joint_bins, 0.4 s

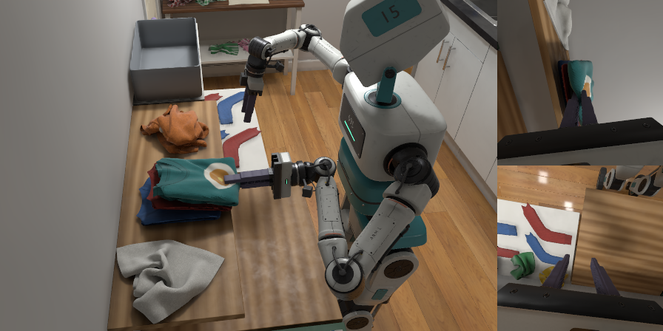R joints 97 74 -80 120 -87 96 -134, 410 -330 1059, 17 1 -98, -1 100 0, 51. L joints 58 39 -71 142 -18 -97 163, 514 136 1171, 100 1 -3, 3 0 100, 8. Torso joints 400. Base. Camera 575 1021 2006, -10 -75 -66, -99 13 0

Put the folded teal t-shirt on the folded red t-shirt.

128 128 128 128 128 128 128 102 127 129 127 128 126 129 128 45 128 128 128 128
